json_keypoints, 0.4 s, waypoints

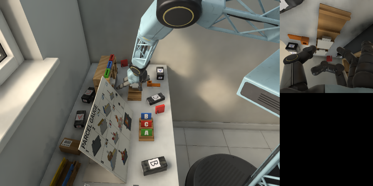R 753 220 90, 47 -28 -83, 52 86 1, 67, tips 0 -45 176, 30 113 166, 0 45 178, -30 -25 119. Base. Camera 18 814 840, 57 -48 -67, -65 -76 0
{"arm": {"points": [696.1, 253.7, 190.0, 730.7, 183.1, 89.5, 775.4, 257.3, 90.1], "thumb": [0.0, -45.1, 176.0], "index": [30.3, 113.3, 166.3], "middle": [0.0, 44.8, 178.2], "ring": [-30.3, -25.3, 119.3]}, "base": [0.0, 0.0, 0.000]}

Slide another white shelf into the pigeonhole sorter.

{"arm": {"points": [707.2, 257.0, 174.1, 726.7, 180.6, 73.9, 784.8, 244.5, 73.7], "thumb": [0.0, -45.4, 175.6], "index": [30.3, 113.4, 166.3], "middle": [0.0, 44.5, 178.2], "ring": [-30.3, -25.3, 119.2]}}
